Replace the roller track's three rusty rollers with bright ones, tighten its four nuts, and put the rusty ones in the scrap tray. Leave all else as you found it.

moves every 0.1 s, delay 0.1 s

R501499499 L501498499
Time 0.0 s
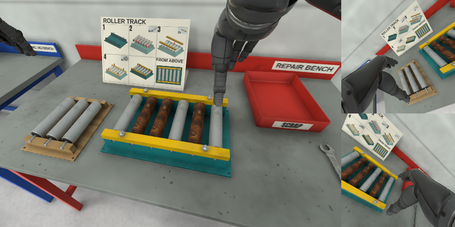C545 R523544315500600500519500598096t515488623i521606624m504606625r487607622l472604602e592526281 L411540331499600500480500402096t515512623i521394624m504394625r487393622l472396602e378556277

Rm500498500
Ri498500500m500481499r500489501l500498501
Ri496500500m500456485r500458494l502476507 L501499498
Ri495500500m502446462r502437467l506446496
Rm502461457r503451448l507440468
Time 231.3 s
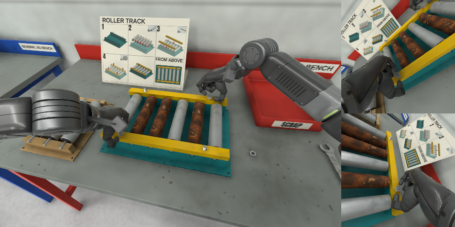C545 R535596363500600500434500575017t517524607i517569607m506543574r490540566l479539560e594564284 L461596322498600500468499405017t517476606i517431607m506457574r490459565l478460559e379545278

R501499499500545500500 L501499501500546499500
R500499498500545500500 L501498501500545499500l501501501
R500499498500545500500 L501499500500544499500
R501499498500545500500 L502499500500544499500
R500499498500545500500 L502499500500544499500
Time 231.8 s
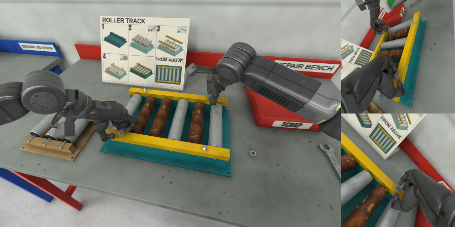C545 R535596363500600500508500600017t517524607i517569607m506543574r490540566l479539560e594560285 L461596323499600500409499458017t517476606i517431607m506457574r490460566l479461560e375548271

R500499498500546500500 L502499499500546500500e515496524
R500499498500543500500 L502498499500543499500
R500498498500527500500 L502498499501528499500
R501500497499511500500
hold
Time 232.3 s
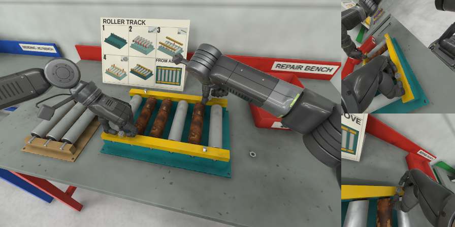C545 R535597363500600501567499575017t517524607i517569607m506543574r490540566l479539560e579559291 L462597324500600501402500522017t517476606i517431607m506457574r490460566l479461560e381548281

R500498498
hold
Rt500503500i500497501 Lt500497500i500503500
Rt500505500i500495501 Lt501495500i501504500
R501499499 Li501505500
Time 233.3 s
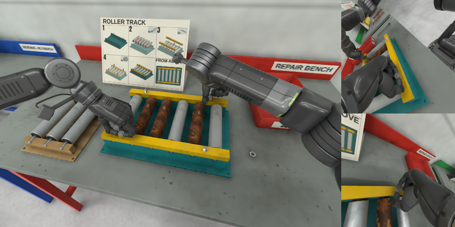C545 R535597363500600500567500574009t517528607i518559609m507543574r490540566l479539560e578559291 L462597324500600501402500521007t517470606i518438608m506457573r490460566l479461560e381548282

Rt500503499i500498498r500500499l500500499 Lt500496500i500499499
Rt501506498i501496497m500500497r500500497l500500498 Lt500500499i500502499
Rt501507498i501494497l501500497 Lt500499499i501506498m500500499r500499499l500499498
Rm500500497r500500497 Lt500497498i501508497m500500497r500500497l500500497
R501499499500497500500t500505498i501493497m500500497r500500497l501501497 L501499499500497500500t501495498l501500497
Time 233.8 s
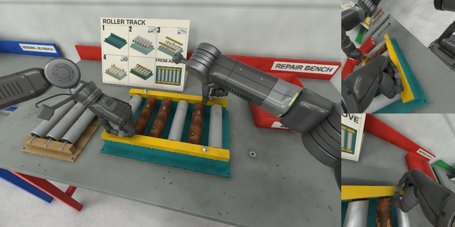C545 R535597363500600500567500574006t518531606i519558608m507543572r490540564l479539558e578559291 L462597324500600501402500521006t517468606i518439608m506456574r490460566l479461559e381548282

R501499500500486500500m500500497 L500499499500486500500t501494498i501507497m500500497r500500497l501500497
R501499500500475500500m500500497r500500497l500500498e523500494 L499498499500474500500m500500497r500500497
R502499500500469500500m500500497l500500498 L499498499500469500500m500500497r500500497l500500498e487499481
R501499500500468500500m500500497r499500497l500500498 L500499499500468500500m500500497r500500497l500500498
R501499500500467500500 L500498499500467500500m500500497r500499497l500500498
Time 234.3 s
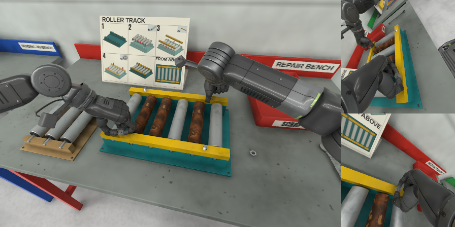C545 R535595363500600500537500593005t518532607i518559608m507543567r491540559l479540554e585558289 L461596323499600501401499486004t517467606i518440608m506456568r490460560l479461555e377547276

R501499500500467501500m500500497r500501498l500501498 L499498499500467500500
R501499500500468501500e517502490 L499499499500468500500m500500497r500499498l500499498
R501499500501468500500 L499499499501468500500
R501500500501468500500m500502499r499501499l500501499 L499499498501468500500
R501500500500468501500 L499500498500468500500m500499498r500499499l500499499
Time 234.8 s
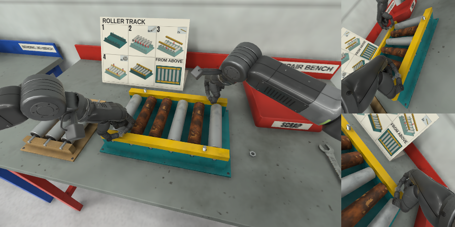C545 R535596363500600501479500598005t518532607i518559609m507544563r490541557l479541551e595560284 L461597323499600501425500434004t518467606i518440608m506456564r490459557l479460552e374547270

R501500500500468501500 L500499498500468500500
R501500500500468500500r500502499 L500499498500468500500
R501500500500467500500 L500499498500467500500r500499499l500499500
R501500500500468500500 L500499497500468500500
R501500500500468500500 L500499497500468500500e520488526
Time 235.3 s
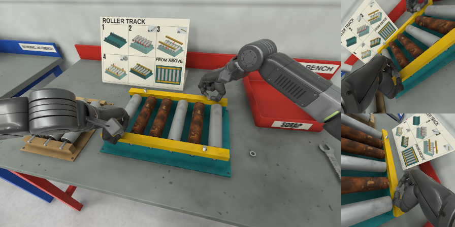C545 R535596364500600500429500570005t519532607i518559608m507545563r490543556l478542551e595563284 L461597322500600500474500403004t518467606i518440608m506455562r490458556l478458551e377546276

R502500499500468500500 L500499497500468500500
R502500499500468500500 L500499497500468501500
R501500499499471500500 L501499497500471501500
R502499499499482500500t497503498 L501499497499482501500
R502499498500493500500 L500499498499493500500
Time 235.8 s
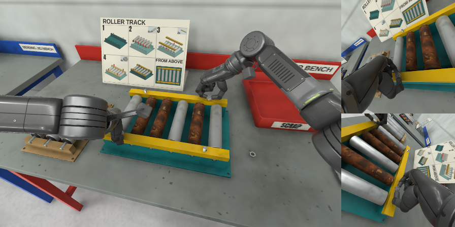C545 R535597364500600500404500527005t519532606i518559608m507545563r490543556l478542551e583562289 L461597322499600501524501403004t518467606i518440608m506455562r490458556l478458551e389541290

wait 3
R501499499500500500500
L501499498
hold
hold
Rt499502498i501493497 Lt499497498i501506497
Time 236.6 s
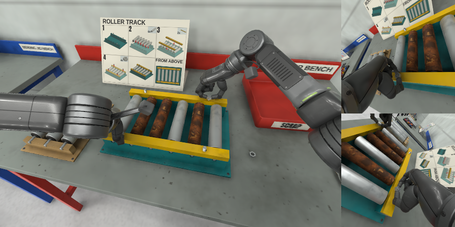C545 R535597364499600501402499520006t518532607i518560609m507545563r490543556l478542551e582561290 L461597322499600500531500405005t518467606i518439608m506455562r490458556l478458551e391541292

Rt500501499i501497499 Lt500499499i501502499
Rt500499500i500501500 Lt500501500i500499500
Rt500499500i500501500
Rt500498500i500501500 Lt500502500i499499499
Rt500497500i500502499 Lt500503501i500498500
Rt499494501i499506499m500500501r500499501l500500501 Lt499506500i499495500m500500501r500500501l500500501
Rt499493501i498510499m500499505r500498504l500499504 Lt499507501i499492500m500501506r500500503l501502503
Rt499496500i499507500m500498507r500499503l501497504 Lt499505500i499495499r500501503l501503504
Rt500499499i500502500m500498508r500498506l500499504 Lm500500506r500502506l500501504
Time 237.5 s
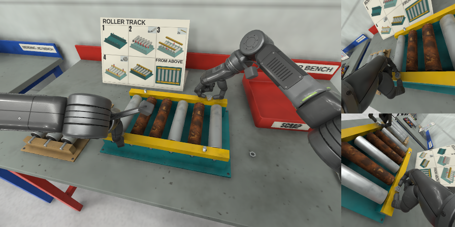C545 R535597364500600501402499521016t517525607i517567608m507545564r490542557l478541552e581561290 L461597322499600500530500405015t518474606i517433608m506456564r490458557l478459552e391541292

R500499498500502500500m500500506r500499504l500500503 L501499499500502500500m500500506r500500504l500500503
R502499498499518500500r500500504l500500503 L501499499500518500500m500500505r500500504l500500503
R504500499499536500500m500500502r500500502 L501499499500536500500
R504499498500545500500r500500502l500500502 L501498499500545500500r500500502l500500502
R501498497501547500500r500500502 L501498500501547500500m500500501r500500502
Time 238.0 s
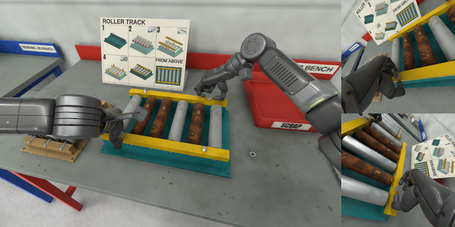C545 R535597364500600499410500544018t517524606i517569608m507544573r490541564l478540558e588564287 L461597322499600499506499400018t517476606i517431607m506456573r490459564l478460558e385543285

R501499498500546501500r500500502l501500501e518494491 L500499501501546500500
R501499499500545501500l501499501 L500499501500545499500r500501501l501501501
R501499499500544501500 L501498501500544499500
R500499498500543500500 L502498501500543499500
R500499498500543500500 L502499501500543499500e502498504
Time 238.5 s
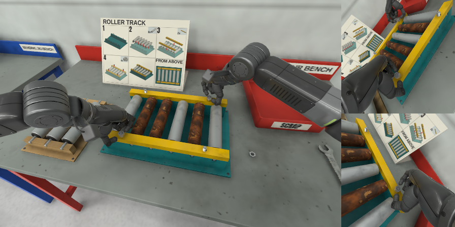C545 R536597364500600500471500596017t517524606i517569608m507543574r490541566l479539560e596562284 L461597323498600500431499427018t517476606i517430607m506456574r490460566l479461560e375548271

R500498498500543500500 L502499500500543499500
R500498498500544500500 L502498500501544499500
R500498498500546500500e464493515 L502499499500546500500
R500498498499544500500 L502499500500543500500
R500498498499528499500 L501498500500527500500
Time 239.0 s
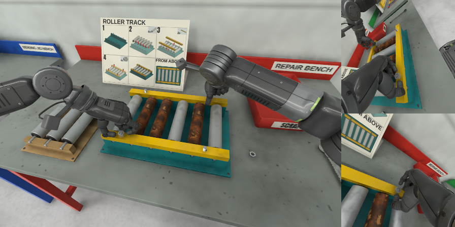C545 R535597364499600501539500592017t517524606i517569608m507543574r490541566l479539560e584559289 L462597324499600501401499489018t517476606i517430607m506456574r490460566l479461560e378548278

L501498499500511500500
L501498497500502500500
hold
hold
Rt500503500i500496500 Lt500496500i500503500
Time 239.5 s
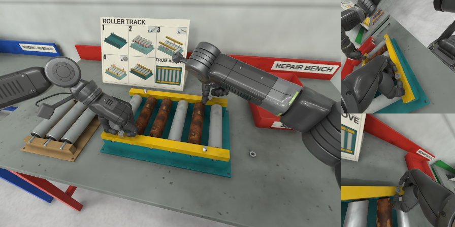C545 R535596363500600500567500574017t517524606i517569608m507543574r490541566l479539560e577558291 L462597324500600501402500522018t517476606i517430607m506456574r490460566l479461560e381548282

Rt500505500i500495500 Lt500495500i500505501
Ri500495500
Ri500495500 L501499499i501505500
Rt500502500i500495500 Lt501498500i501506500
Rt500502500i500495500 Li501506500
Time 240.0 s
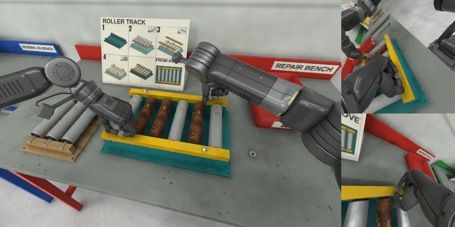C545 R535596363500600500567500574010t517529607i518563608m507543574r490541566l479539560e577558291 L462597324500600501402500522011t517471607i517435608m506456574r490460566l479461560e381548282

Rt500499500i501495500 Lt500497500i500505500
Rt500498500i501494500 Lt500497500i500501499
Rt500502499i500498499 Lt500500499i500502499
Rt501506498i501497497m500500498r500500498l500501498 Lt500499499i501504498m500500499r500500499l500500499
R500499498t501508497i501496496m500500497r500500497l501500497 Lt500496498i501506497m500500497r500500497l500500498
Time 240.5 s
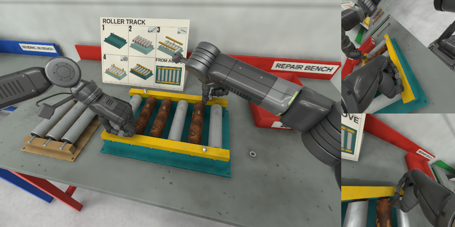C545 R535596363500600500567500574007t517529607i518558609m507543574r490541566l479539560e577558291 L462597324500600500402500522006t518469607i518440608m506456574r490460566l479461560e381548282

Ri501495497m500500497r500500497l501500497 Lt500495498i501507497l501500497
R501499499501497500500t500505498i501494497m500500497r500500497l501500497 L500499499500497500500m500500497r500500497
R501499500500486501500m500500497r500500497 L500499499500486500500t500495498i501508497m500500497r500500497l501500497
R501499500500475501500m500500497r500500497l500500498 L500499499501474500500m500500497e489497483
R502499500500469500500m500500497r500500497l500500498 L499499499501468500500m500500497r500500497l500500498
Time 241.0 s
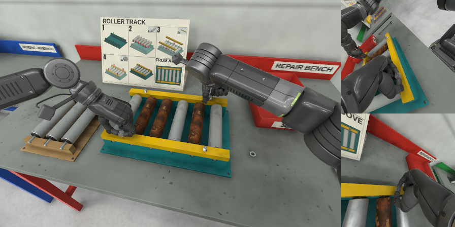C545 R535597363500600500561500579005t518532607i518559608m507543569r490540562l480539555e580559291 L462597324500600500401500514004t518468606i518441608m506456570r491460562l480461556e380548280

R502500500501467500500 L499499499500468500500m500500497l500500498
R501500500500468500500t500504497m500500497r500501497l500501498 L499499499500469500500t501495497m500500497r499500497l500499498
R501500500500468500500 L499499499500468500500
R501500500500468501500e519502492 L499499498500468500500m500500497r500499498l500499499
R501499500500468501500m500501498r499501499l500501499 L499499498500468500500
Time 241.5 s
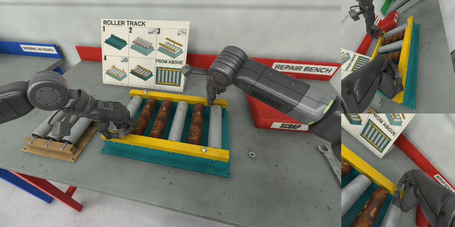C545 R535597364501600500514500599005t518532606i518559608m507543565r490541558l479540552e592561286 L461598324499600501407499463004t518467606i518441609m506456565r490460558l479461553e375548272

R502499500500468501500 L499499498500468500500
R502499500500468500500 L500499498500468500500m500499499r499499499l500499499e503494505
R502499500500468500500m500501500r500501499l500501499 L500499498500468501500
R502499500500468501500 L500499497501468501500
R501499500500467501500 L500499497501467501500r500498499l500499499
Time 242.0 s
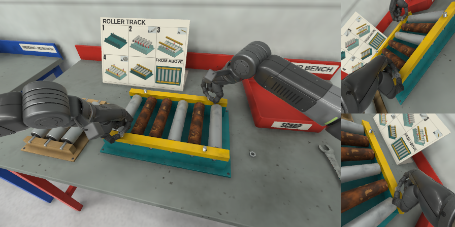C545 R535597363500600500452500588005t519533606i518559608m507545563r490542556l478542551e597562283 L461597323500600500447500415004t518467606i518441609m506455562r490459557l478459551e375547272

R501499500501468500500 L500499497500468501500
R501499500500468500500 L500499497500468501500
R501499500500468501500 L500499497500468501500e523488529
R501499500500467501500 L501499497500468500500
R501499499500470500500 L501499497500471501500
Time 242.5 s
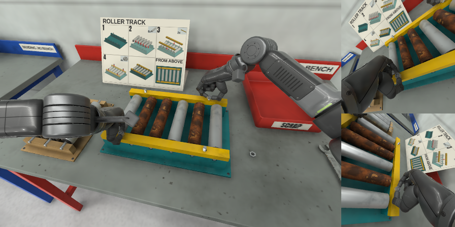C545 R535596364500600500412500547005t519533606i519560608m507545563r490543556l478542551e590563286 L461597322500600500503500400004t518467606i518440609m506455562r490457556l478458551e384542284

R501499499500482500500 L501499497499482501500
L500499497499493501500
hold
Rt498502499r500501500
hold
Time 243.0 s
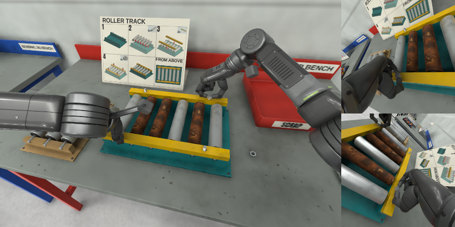C545 R535596363499600500402499521005t519533606i518560608m507545563r490543556l478542551e582561289 L461596322500600500530500405004t518467606i518440609m506455562r490457556l478458551e390540291

hold
R501499499500500500500 L501499499500500500500
hold
hold
R501499499
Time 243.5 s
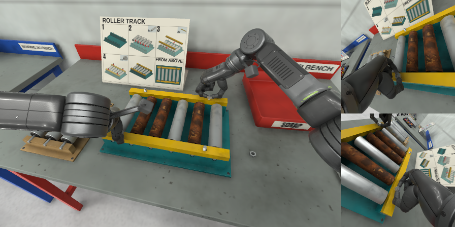C545 R535596363499600500402499521005t518533606i518560608m507545563r490543556l478542551e582561290 L461596322500600500531500405004t518467606i518441609m506455562r490457556l478458551e391540291

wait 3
Lt499496498i502508495
Li501508496
Rt500501499i501497498 Lt500498499i501504498
Rt500499500i500501500 Lt501500500i500500501
Lt501501500i500499500
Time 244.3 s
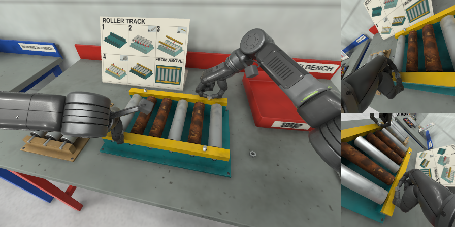C545 R535596363499600500402499521005t518533606i519560608m507545563r490543556l478542551e582561290 L461596322500600500530500405005t518467606i518440609m506455562r490457556l478458551e390540291

Rt500498500i500501500 Lt500502500i500499500
Rt500497501i500502500 Lt500503500i500498499
Rt499496500i499504500 Lt499504500i499496500
Rt499493500i499508500m500499505r500498503l500498504 Lt499508501i499490499m500501505r500502504l500502504
Rt499495500m500500506r500499503l500499503 Lt499505500i499493499m500501506r500501504l500501503
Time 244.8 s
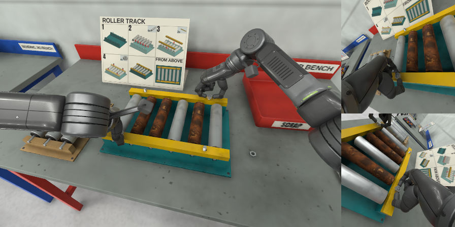C545 R535596363499600500402499521012t517528607i518565608m507545563r490543556l478542551e581561290 L461596322500600500530500405012t518472607i517436609m506455563r490457556l478458551e390540291

Rm500500506r500498506l501498506 Lm500500507r500502506l501502506
Rm499500505r500499504l500499503 Lm500500506r500500504l501500503
R502499499500514500500m499499505l500500503 L501499499500514501500m500500505r500500503l500500503
R503499499500533500500r500500502l500500502 L501500499500533501500r500500502l500500502
R503499497500544500500r500500502 L501499499500545500500m500500502r500500502
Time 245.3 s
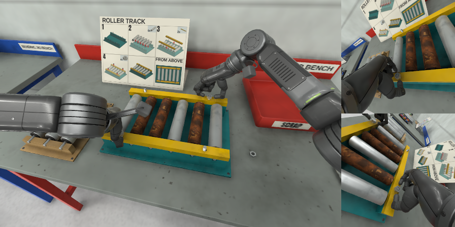C545 R535596364500600500404500527019t517524607i518570608m506544572r490541562l478540557e583562289 L461596322499600500524500403018t517476607i517430608m506456572r490459563l478460557e389541290

R501498497500546500500r500500502 L500498499500547500500r500500502
R500499498500546501500r500500502l501500501 L500498500500545499500l500500501
R501499499500545501500e510491496 L500499501500545499500r500501501
R501499499500544501500 L501499501500544499500r500501501
R502498499500543500500l500499501 L502498501501543499500l501501501e495500492
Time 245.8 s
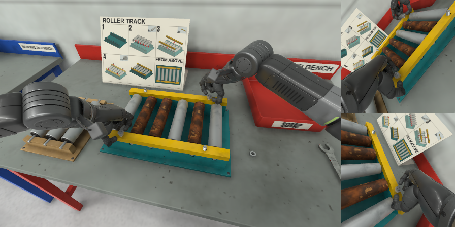C545 R535596363500600500460500592019t517524607i518570608m506544574r490541565l479540559e597562283 L461597323498600500440499420018t517476607i517430608m506456574r490459566l478460559e375547272

R500499498500542500500r500499501 L502498500501542499500
R500498497500543500500 L502498500500543500500
R500500497500544500500 L501499500500544500500
R500499498500546500500 L502499500500546500500
R500499498499546500500e460494515 L502499499500545499500
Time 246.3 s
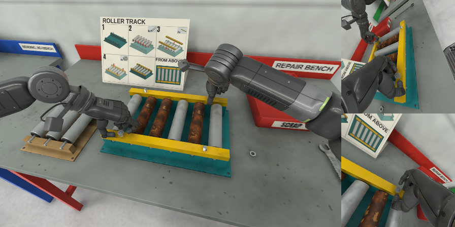C545 R535596363499600501537499593019t517524607i518570608m506544574r490540566l479539560e589559287 L461597324499600501401499486018t517476607i517430608m506456574r490460566l479461560e376548274

R500498498499531500500 L502498499500531499500e514497520
L501498499500513500500
L501498498
hold
R500500499500500500500
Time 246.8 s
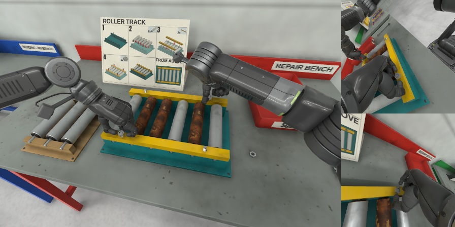C545 R535596363500600500567500574019t517524607i518570608m506544574r490540566l479539560e578558291 L462597324500600501402499522018t517476607i517430608m506456574r490460566l479461560e381547282

Rt500502500i499497500 Lt500498500i500502500
Rt501505500i500494500 Lt500495500i501505500
hold
Ri501494500 Li501505500
Ri501494499 Lt500498500i500505500
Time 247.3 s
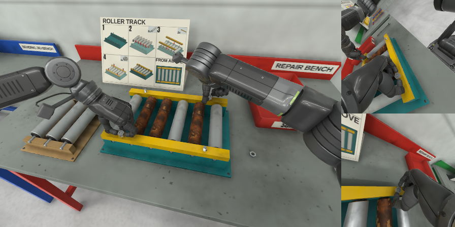C545 R535597363500600500567500574012t518528607i518565608m506544574r490540566l479539560e578558291 L462597324499600501402499522012t517472607i518434608m506456574r490460566l479461560e381547282

Rt500502499i501494499 Li500505500
Rt500503500i501494500 Lt500498500i500505500
Rt499499500i500495500 Lt500497500i500503500
Rt500501499i500499499r500500499 Lt500496500i500500499
Rt500504498i500498498m500500499r500501498l500501498 Lt500500499i500502499
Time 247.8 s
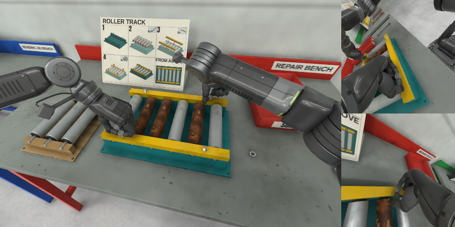C545 R535596363500600500567500574008t517528607i518558609m506544574r490540566l479539560e578558291 L462597324499600501402499522006t517469607i518439608m506456574r490460566l479461560e381547282

Rt501507497i501496497m500500497r500500497l501500497 Lt501499498i501504498m500500499r500500499l500500499
Ri501495497r500500497l501500497 Lt500496497i501507497m500500497r500500497l500500497
R501499499500499500500m500500497r500500497l501501497 L501499499500499500500t500495498i501507497l501500497
R502499499500489500500m500500497r500500497l501500497 L500499499500488500500t500495498i501507497m500500497r500500497
R502499500500477500500m500500497r500500497l500500498 L500499499500476500500m500500497r500500497l501500497
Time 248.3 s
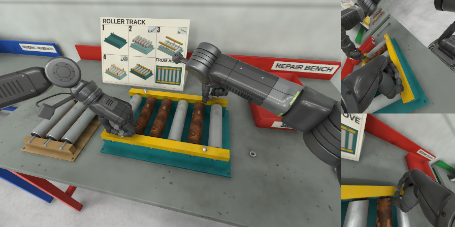C545 R535597363500600500565500576005t518532606i519559608m506544570r490540562l479540556e578558291 L462597324500600500402499520005t517468606i518441608m506456571r490460563l479461557e381547282

R502499500500469500500t500503498i501494497m500500497r500500497l500500498 L499499498501469500500t501495498m500500497
R502499500500467500500 L499499498501468500500m500500497r500500497l500500498
R502499500500467500500m501500497r500501497l500501498 L499499498500468500500m500500497r500500497l500500498
R502499500500468501500 L499499498500468500500
R502499500500468501500m500500497e520502491 L500499498500468500500m500500497r500499498l500499498
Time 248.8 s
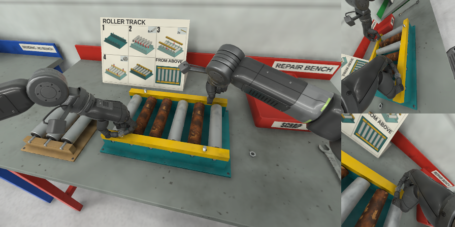C545 R535597363500600500516500599005t519532606i519559608m507544565r490541558l479540552e589560287 L461597324499600500406499465004t518467606i518440608m506456566r490460559l479461553e376548273

R502499500501468501500m500501498r499501499l500501499 L500499498500468500500e497498494
R502499500501467500500 L500499498500468500500
R501499500500467500500 L500499497501468500500m500499498r499499499l500499499
R501499500500468501500t499503498r500502499 L500500497500468501500
R502498500500468501500 L500500498500468501500
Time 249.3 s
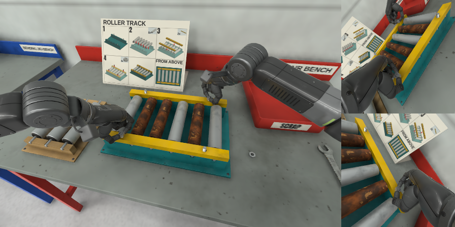C545 R535597364500600500459500591005t519532606i519559608m507545563r490542557l478541551e596561284 L461597323500600500441500419004t518467606i518440608m506456563r490459557l479460552e375548271

R502499500500468501500 L500500498500468501500r500499499l500499499e512491520
R502499500501468500500 L500499498501468501500
R502499500501467500500 L500499498500467501500
R501498500500467500500 L500499498500468500500
R501498500500468501500 L500500498500468500500e525488528
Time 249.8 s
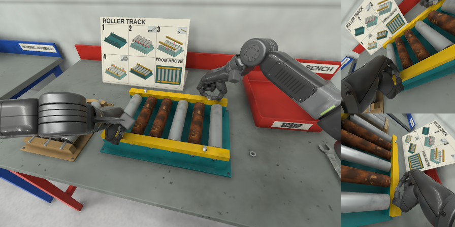C545 R535596363500600500419500559005t519532606i519559608m507545563r490543556l478541551e593563285 L461597322500600500489500401004t518467606i518440608m506455563r490458556l478458551e381544281

R502498500500469501500 L501499498500469501500
R502498499500479501500 L501499498500479501500
hold
R502497499 L501498498
R502496500 L501497498
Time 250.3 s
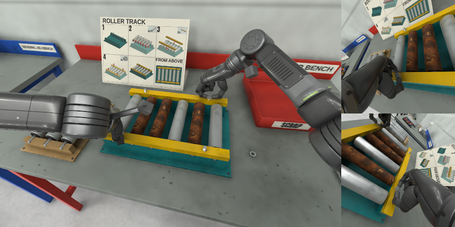C545 R535596363499600500402499521005t519533606i518560608m507545563r490543556l478541551e582561290 L461597322500600500530500405004t518467606i518440608m506455563r490458556l478458551e391540291

hold
R503497499501500500500 L501497499
hold
hold
R502498500500500500500
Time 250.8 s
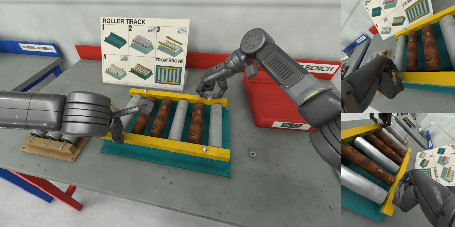C545 R535596363500600500402500521005t519533606i518560608m507545563r490543556l478541551e582561290 L461596322499600500530500405004t518467606i518440608m506455563r490458556l478458551e391539291

hold
hold
hold
Lt499496498i502508496r500499500
Rt498502498l500501500 L501499498
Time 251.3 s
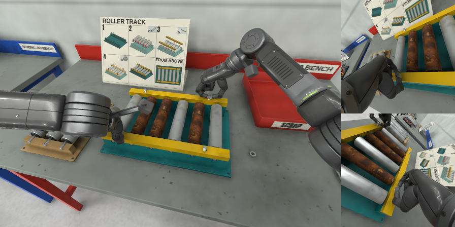C545 R535596364500600500402500521005t519533606i518560608m507545563r490543556l478541551e581560290 L461596322499600500530500405004t518467606i518440608m506455563r490458556l478458551e391539291

hold
hold
R502496499 L502497498
R502494499 L502495498
R502493499 L501493498
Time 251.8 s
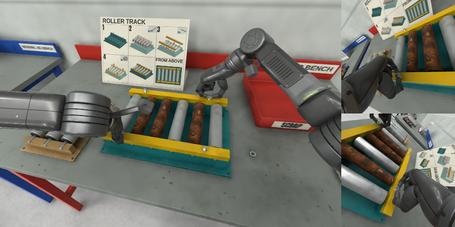C545 R535596363500600500402500521005t518533606i518560608m507545563r490543556l478542551e582560290 L461596321500600500530500405004t517467606i519440608m506455563r490457556l478458550e391539291

R502492499 L501493498
R502492499 L501493498
R501492498 L500492500
R502483496 L497485502
R506474492500501500500 L493478504
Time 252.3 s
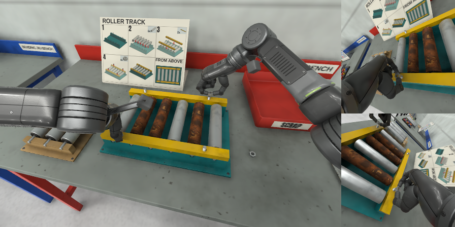C545 R535592363500600500402500521005t517533606i518560608m507545563r490543556l478542551e581559290 L461592322500600500530500405004t517467606i519440608m506455563r490457556l478458550e390538291

R514479484500507500500 L490483506500503500500
R522493476500514500500e546507480 L489494508500507500500
R527500472500518500500 L489500510500509500500
R526499472500518501500 L489501510500509500500
R525500472500518501500 L487501510501509500500
